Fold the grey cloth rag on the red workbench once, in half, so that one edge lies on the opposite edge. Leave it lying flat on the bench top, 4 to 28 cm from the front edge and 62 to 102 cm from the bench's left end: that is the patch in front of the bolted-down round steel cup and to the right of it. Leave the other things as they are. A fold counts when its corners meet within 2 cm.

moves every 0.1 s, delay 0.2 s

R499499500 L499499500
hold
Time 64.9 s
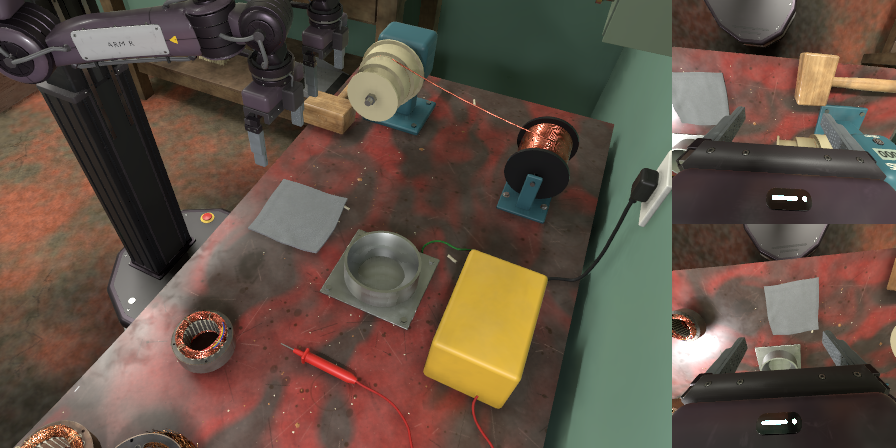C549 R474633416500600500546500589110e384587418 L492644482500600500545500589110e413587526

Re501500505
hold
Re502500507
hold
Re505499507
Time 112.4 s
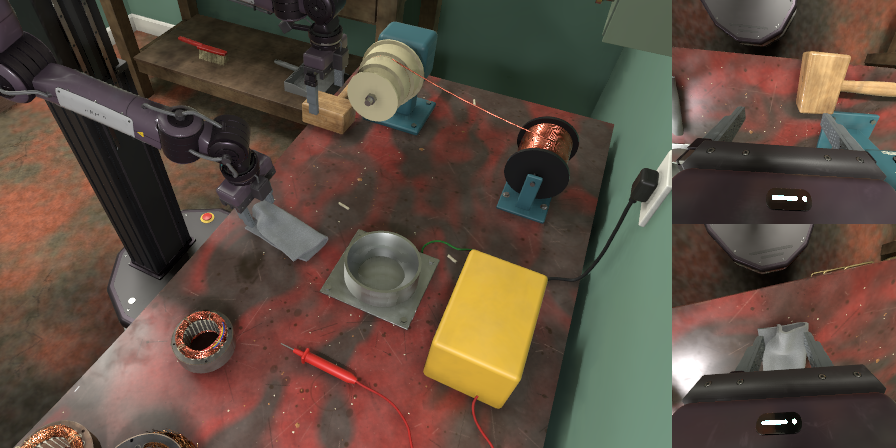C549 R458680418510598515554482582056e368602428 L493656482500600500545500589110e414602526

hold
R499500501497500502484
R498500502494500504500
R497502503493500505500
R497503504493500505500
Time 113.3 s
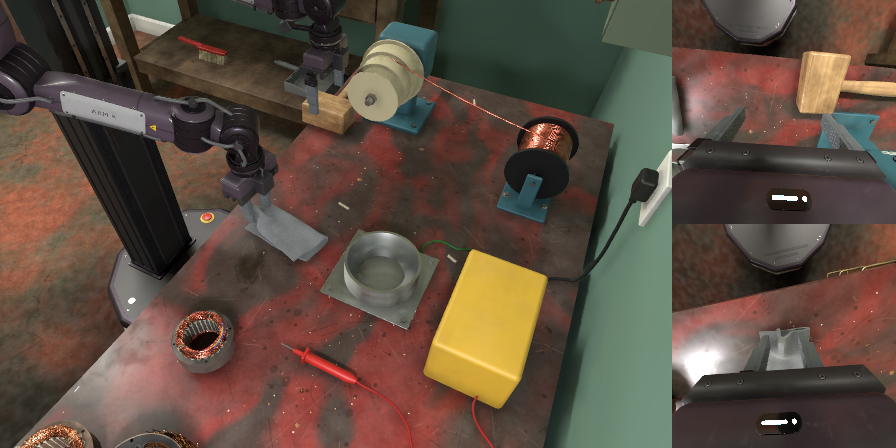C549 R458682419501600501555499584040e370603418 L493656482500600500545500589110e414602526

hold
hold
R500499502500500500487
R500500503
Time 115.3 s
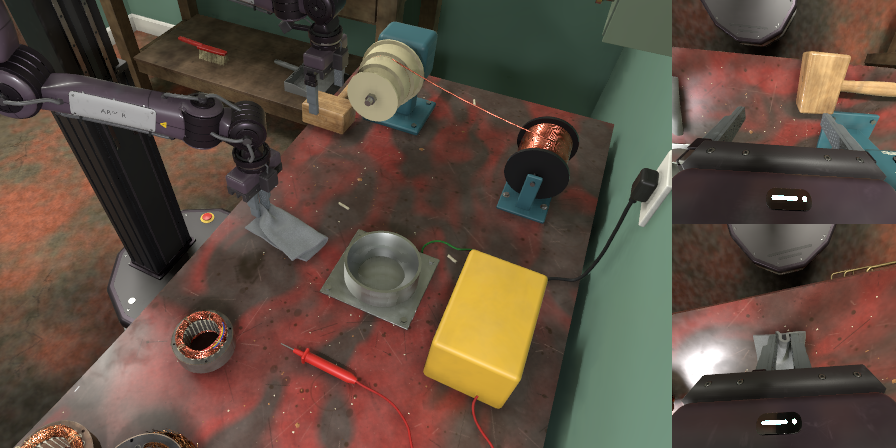C549 R458683422499600500555501584019e372603418 L493656482500600500545500589110e414602526

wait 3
R500500500
hold
R500501500
R499502500
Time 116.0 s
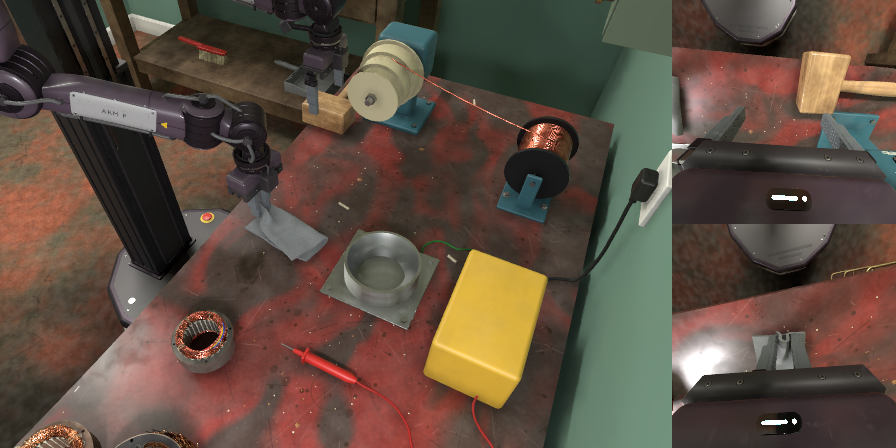C549 R459683422499600500555501584019e372603418 L493656482500600500545500589110e414602526

R499502501
R499502500
R499501500
R498502500
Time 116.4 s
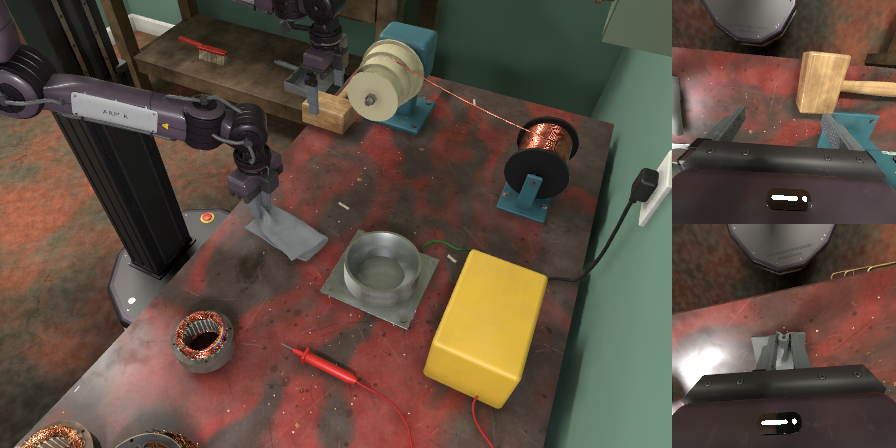C549 R459684422499600500555501584019e373603418 L493656482500600500545500589110e414602526

hold
R499503500
hold
R499499500
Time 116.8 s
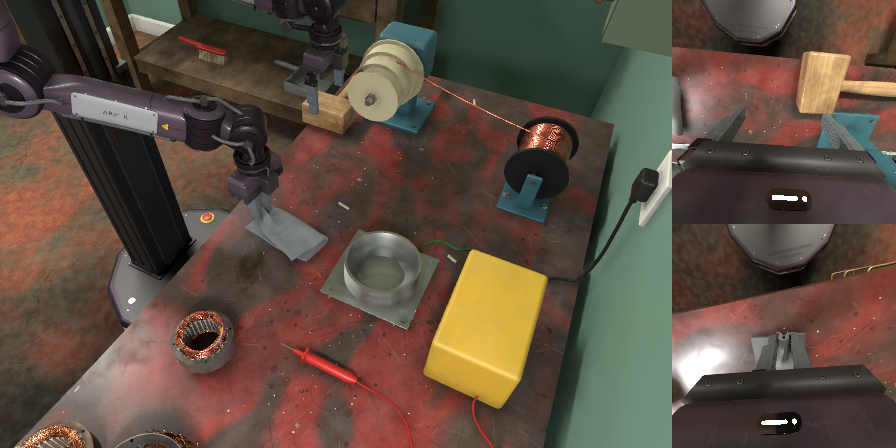C549 R459685422499600500555501584019e373603418 L492656482500600500545500589110e414602526

hold
hold
hold
hold
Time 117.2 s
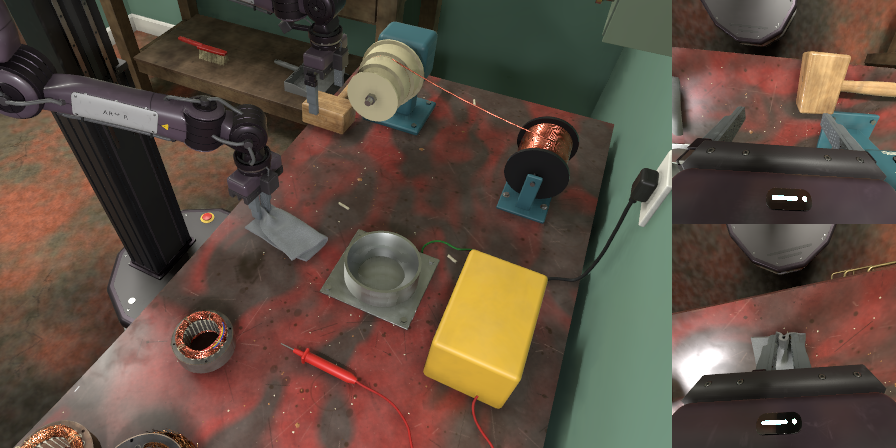C549 R459685422499600500555501584019e373603418 L493656482500600500545500589110e414602526

hold
hold
R498501500
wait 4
R498501500500500500510
R498502499
R497501498
R497501497
R497501497
hold
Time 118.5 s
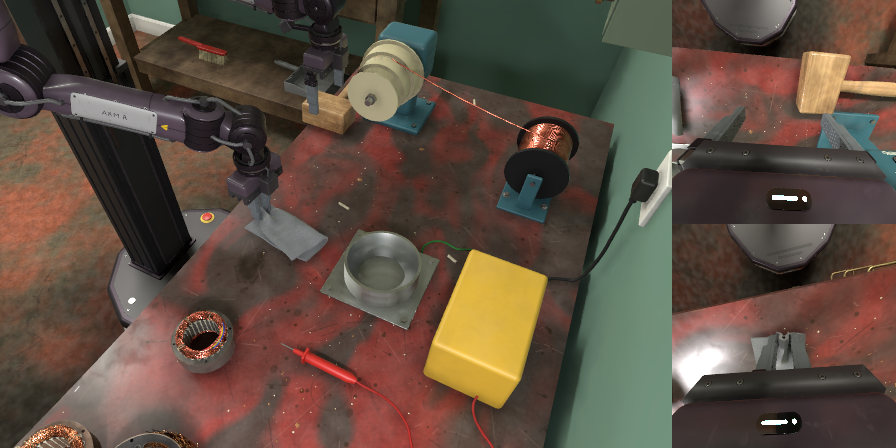C549 R458685422500600500555500584019e372603418 L493656482500600500545500589110e414602526

hold
hold
R499501500
hold
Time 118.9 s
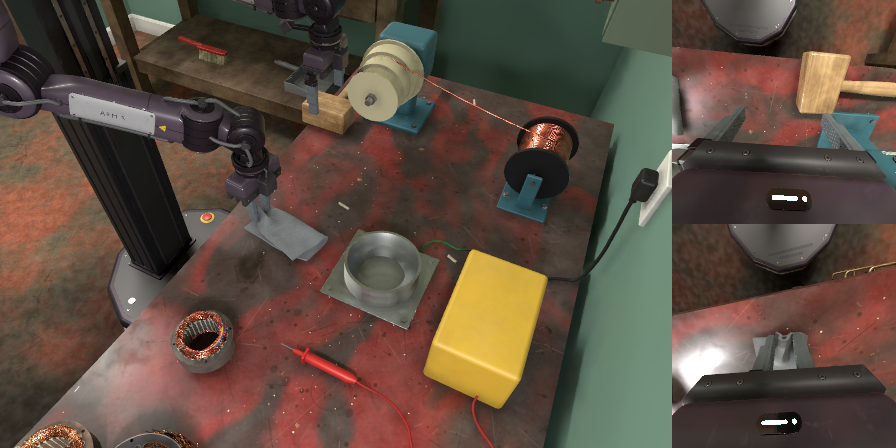C549 R458685421499600500555501584028e372603418 L492656482500600500546500589110e414602526

hold
R499501500500500500512
R498501499
R497500498
R497501497
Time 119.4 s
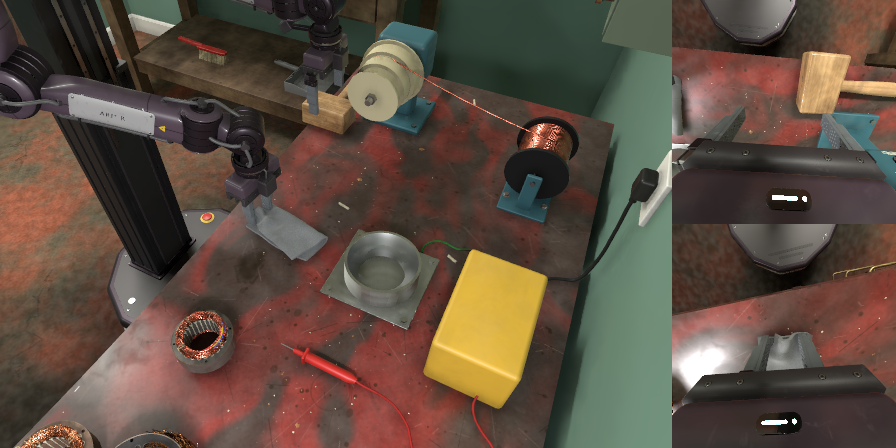C549 R458685421500600500555500584040e372603418 L493656482500600500545500589110e414602526

R497501497
hold
hold
hold
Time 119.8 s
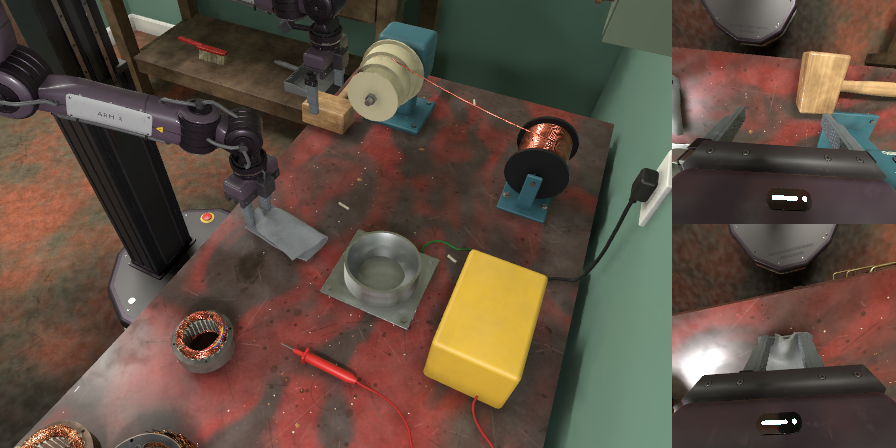C549 R457685420500600500555500584041e371603418 L493656482500600500545500589110e414602526

R498501499500500500512
R497501498
R497501497
R496501496
R497501497
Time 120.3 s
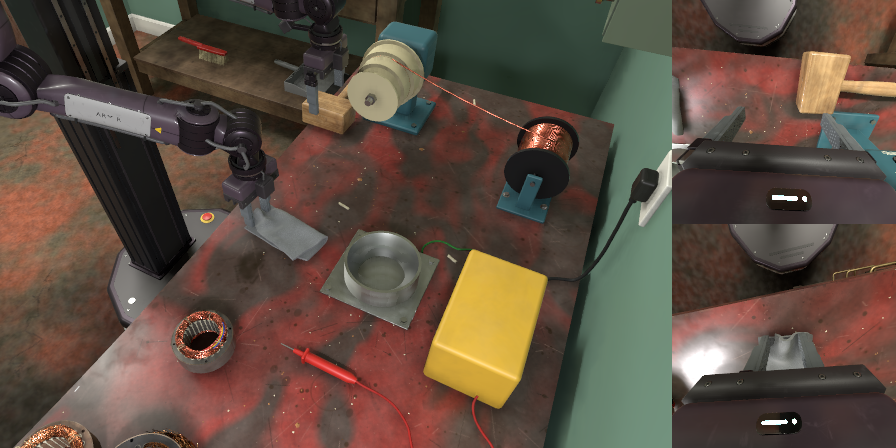C549 R457685419500600500555500584051e370603418 L493656482500600500545500589110e414602526

hold
hold
hold
hold
hold
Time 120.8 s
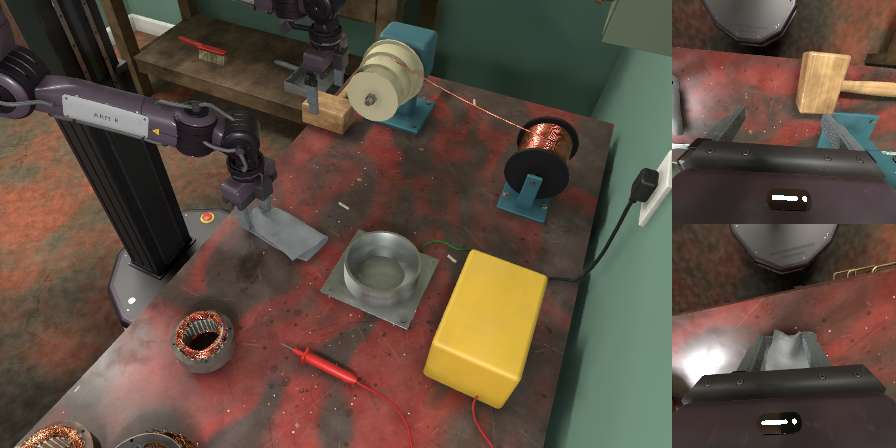C549 R456685418500600500555500584053e370603418 L493656482500600500545500589110e414602526

R498501499499500500509
R497501498
R497501497
R497501496
R497501497
hold
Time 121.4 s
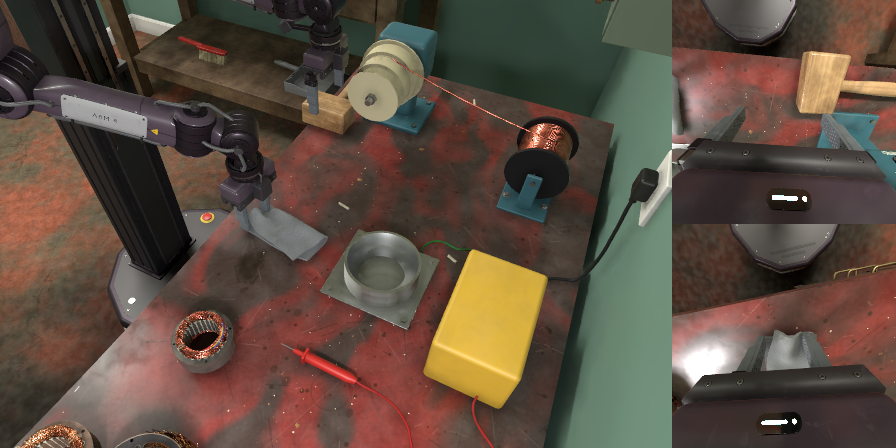C549 R456685418500600500555500584055e369603417 L493656482500600500545500589110e414602526

hold
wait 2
R499497500500499501500
R499494499500498501500
R499492500499496501500
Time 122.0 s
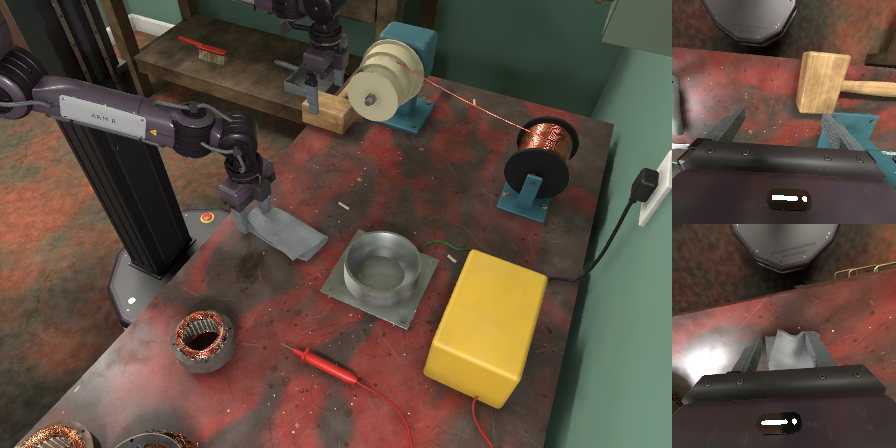C549 R456685417500600500555500584062e369603418 L493656482500600500545500589110e414602526

R499492501499494501500
R500494501500496500500
hold
hold
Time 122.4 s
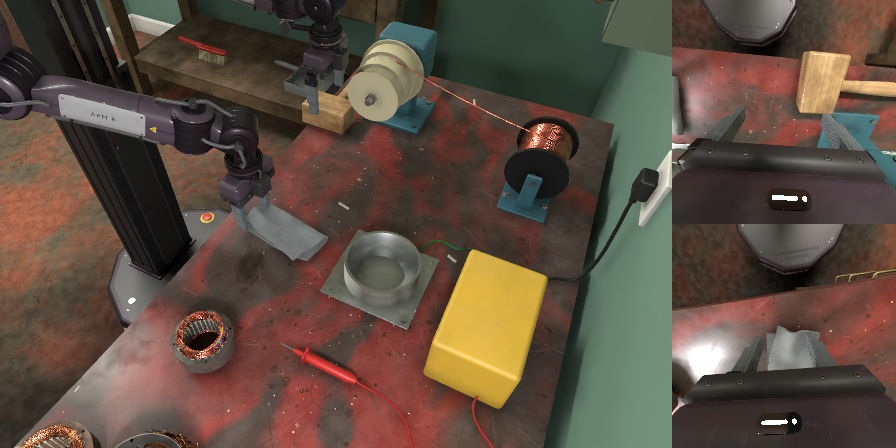C549 R455682418499600499550501587062e369603417 L493656482500600500545500589110e414602526

hold
hold
hold
R500500500
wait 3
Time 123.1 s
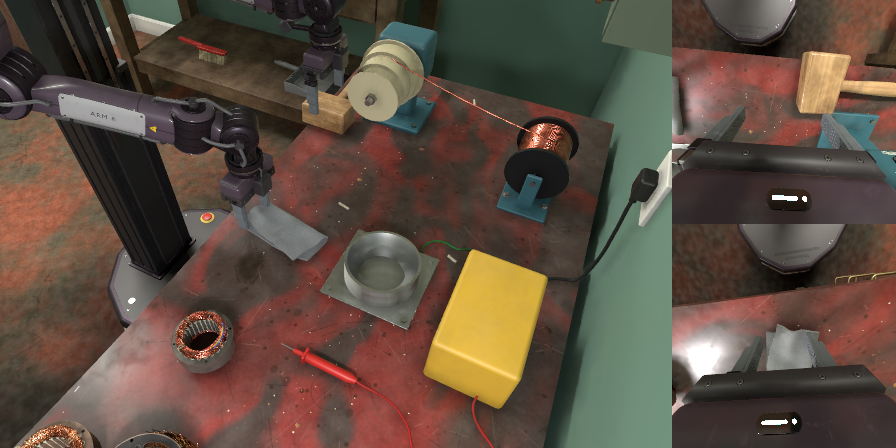C549 R456682417499600500549501587062e369603417 L493656482500600500545500589110e414602526

R503498503500496499468
R505497506500492499500
R505498507500491500500
R503499506500492500500
R502501504501495500500
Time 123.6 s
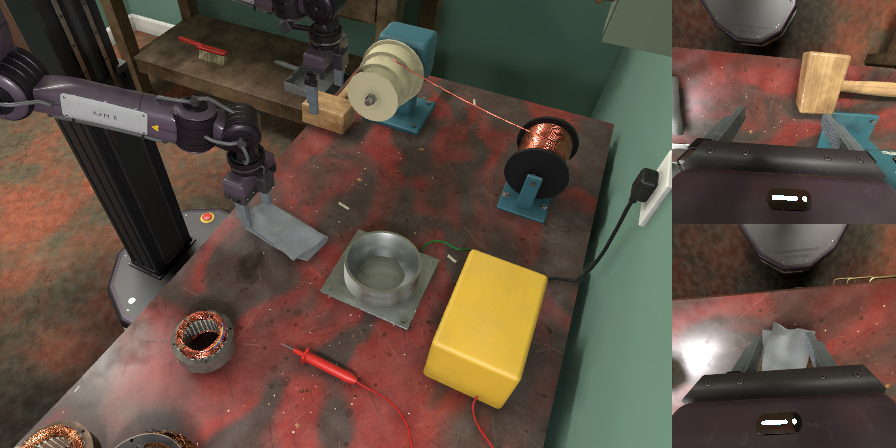C549 R457681419500600500542500591062e371603416 L492656482500600500545500589110e414602526

R500503501
R499502500
hold
hold
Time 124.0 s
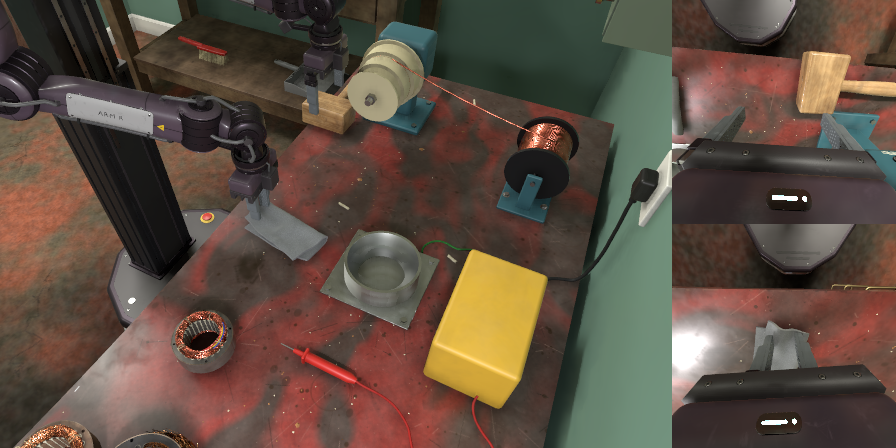C549 R458682420500600500536500593030e372603417 L493656482500600500545500589110e414602526

R499500500
R499501500
R499502500
hold
R500502500
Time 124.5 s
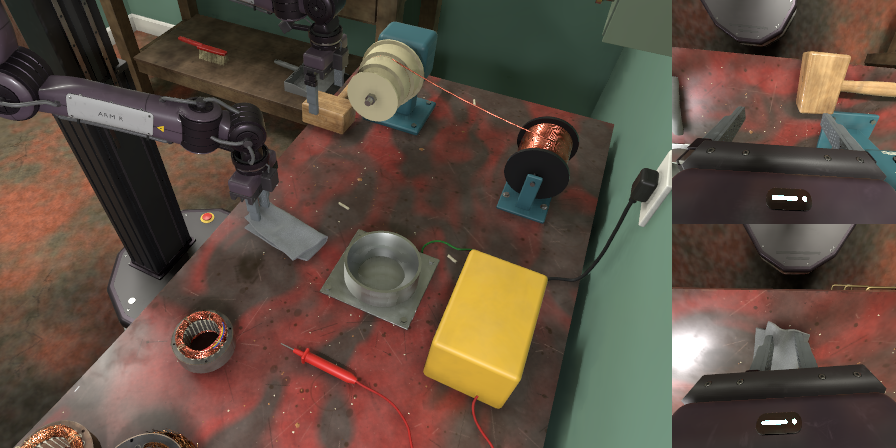C549 R458683420500600500536500593030e372603417 L493656482500600500545500589110e414602526

R500502500
R499502501
hold
R499501500
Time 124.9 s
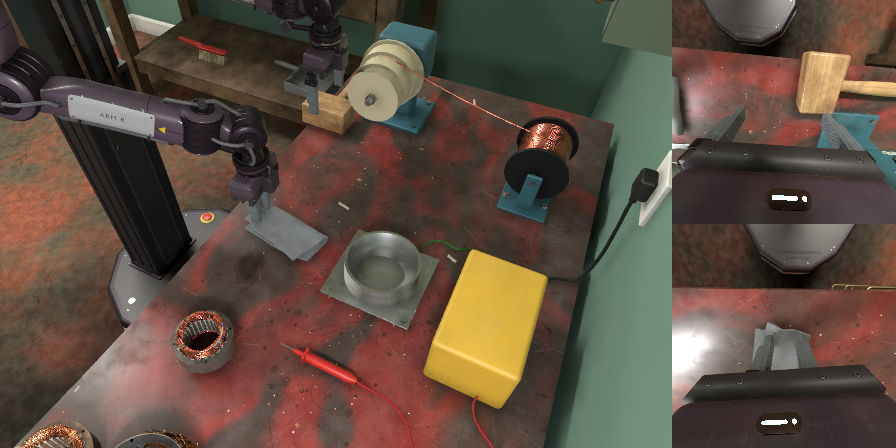C549 R459684420500600500536500593030e372603416 L493656482500600500545500589110e414602526

R499502500
R499502500
R499502500
R499503500
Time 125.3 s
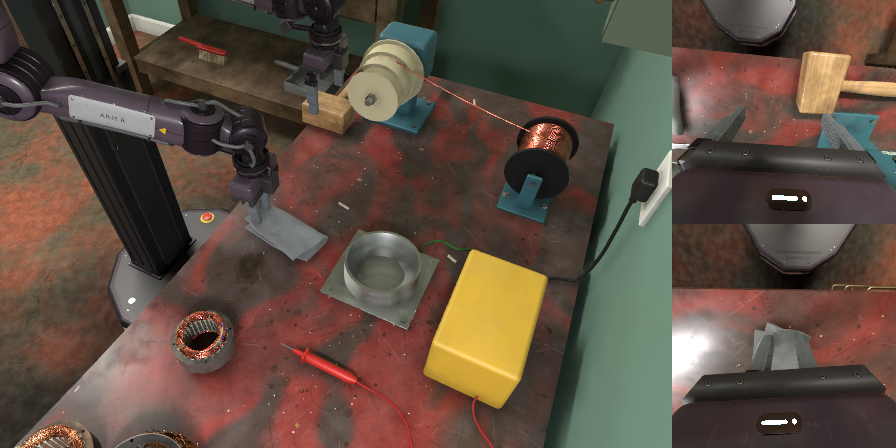C549 R458684420500600500536500593030e373603416 L493656482500600500545500589110e414602526

R499499500
hold
hold
hold
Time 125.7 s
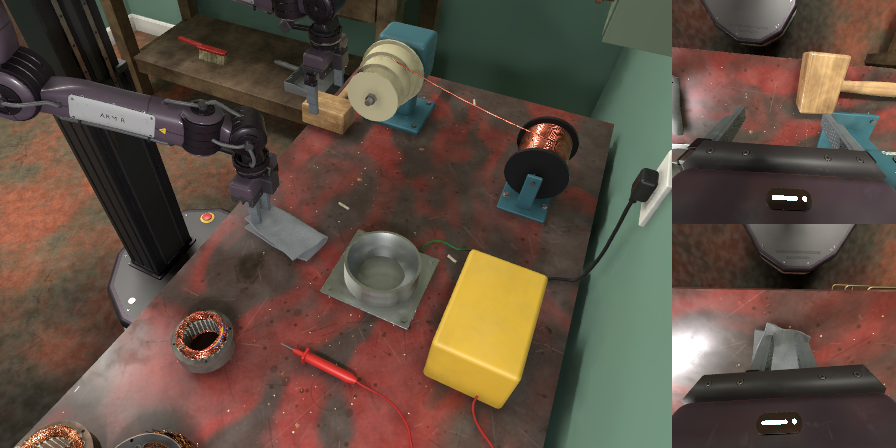C549 R458684420500600500536500593030e372603416 L492656482500600500545500589110e414602526

R499500500
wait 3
R499501500
hold
R499501500
hold
hold
R499501499500500500513
R498501498
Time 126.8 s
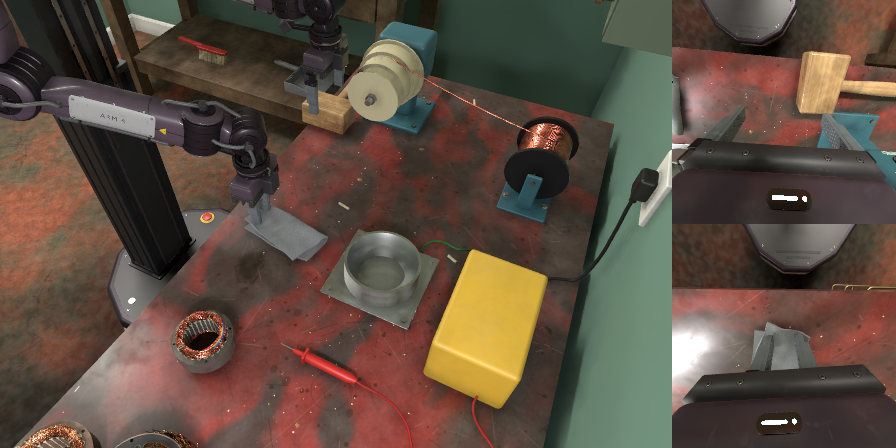C549 R459685420500600500536500593030e373603416 L492656482500600500545500589110e414602526

R498501497
R497501496
R497501496
hold
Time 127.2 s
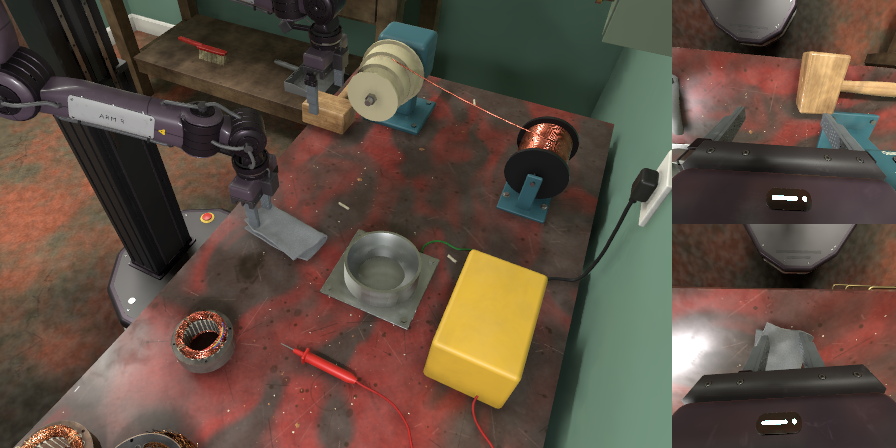C549 R458685419500600501536500593042e372603416 L493656482500600500545500589110e414602526

hold
R499497500
R499493499
R499490499
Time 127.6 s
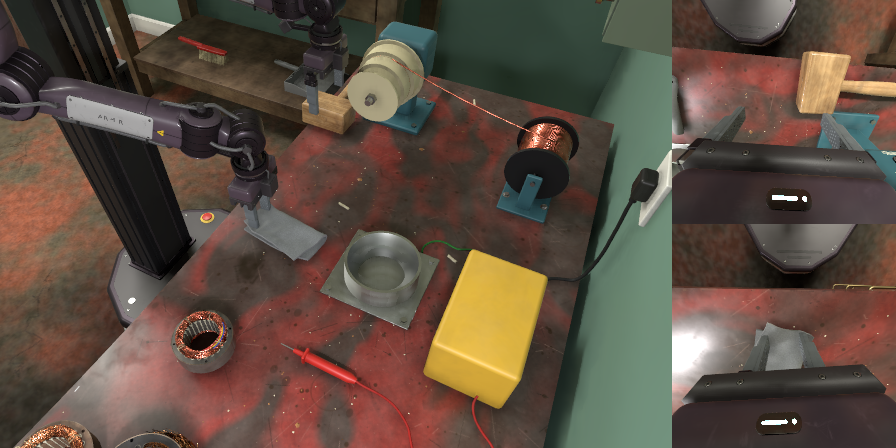C549 R458684419500600501536500593042e372603416 L493656482500600500545500589110e414602526

R500488499
R500492500
hold
hold
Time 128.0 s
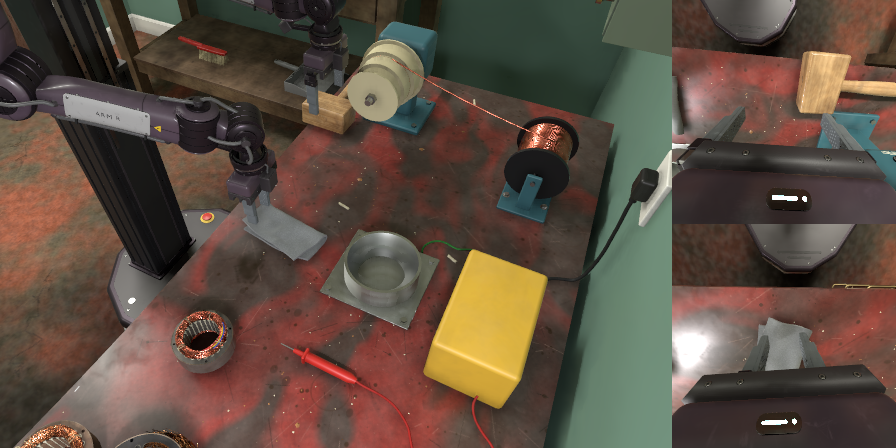C549 R458680419500600500536500593043e371603417 L492656482500600500545500589110e414602526

hold
R501494497499496499465
R502490495499493499500
R502491493500491500500
R503493492500489500500
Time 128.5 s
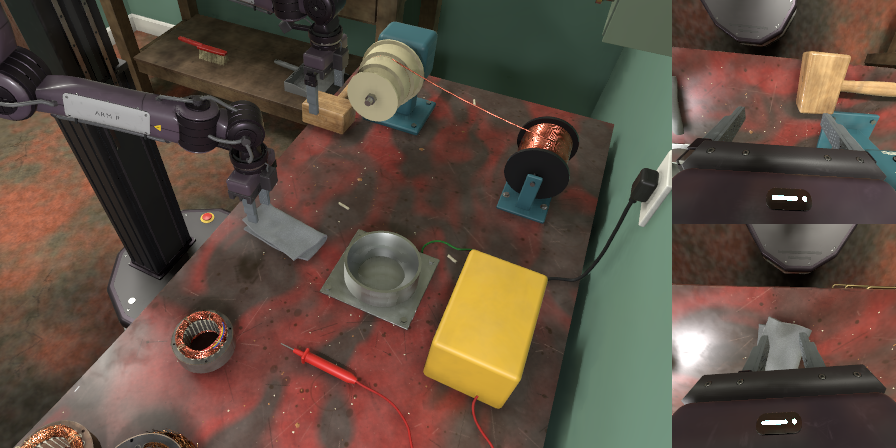C549 R458679418500600500534500594043e371603416 L493656482500600500545500589110e414602526

R505494490500488500500
R505495489500486500500
R505496490500485500500
R505496489500484500500
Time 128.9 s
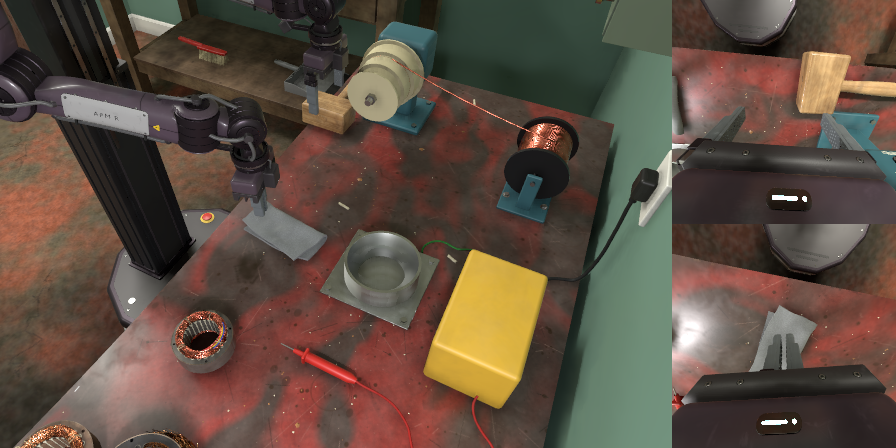C549 R460676415500600500518500598006e372603416 L492656482500600500545500589110e414602526

R506497487500483500500
R506498487500483500500
R506499486500483500500
R506500486500482500500
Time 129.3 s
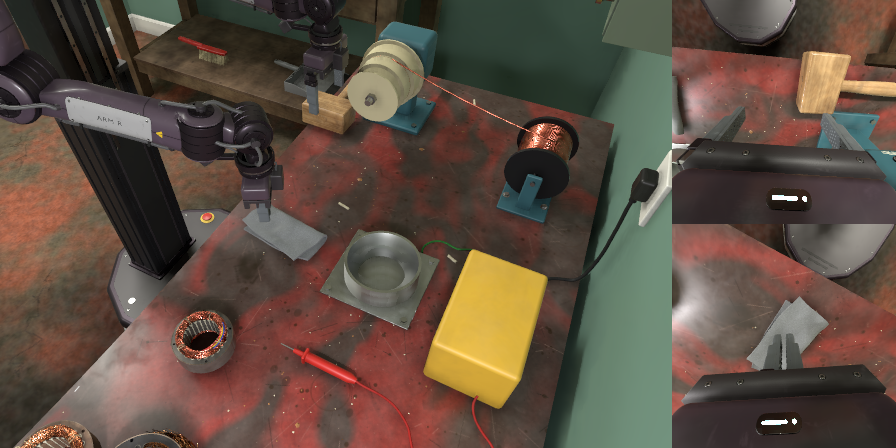C549 R463675409500600500490500599006e377602413 L493656482500600500545500589110e414602526

R507500487500482500500
R507500487500482500500
R506501486500482500500
R506501486500482500500
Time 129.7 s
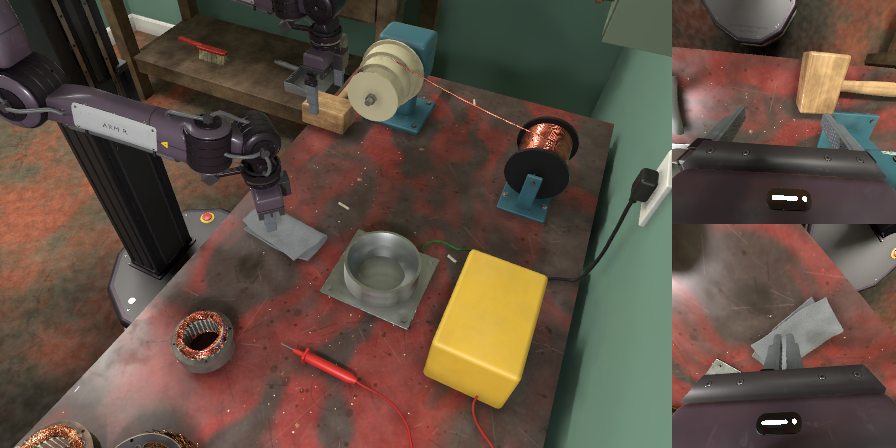C549 R466675403500600500466500594006e381601410 L493656482500600500545500589110e414602526

R505502487499483500500
R505503488499484500500
R504503489500485500500
R505503490501486499500
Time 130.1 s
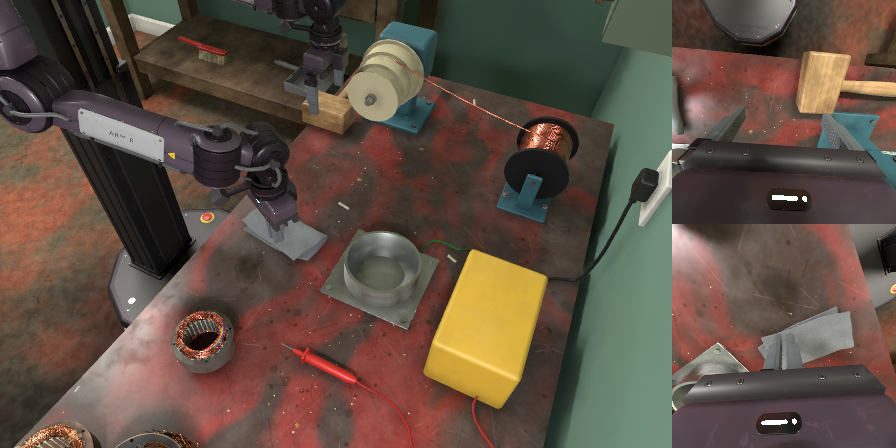C549 R470676396500600499439501579006e387599403 L493656482500600500545500589110e413602526

R504503491500487500500
R503503492500489500500
R504504494500491500500
R503504495500492500500
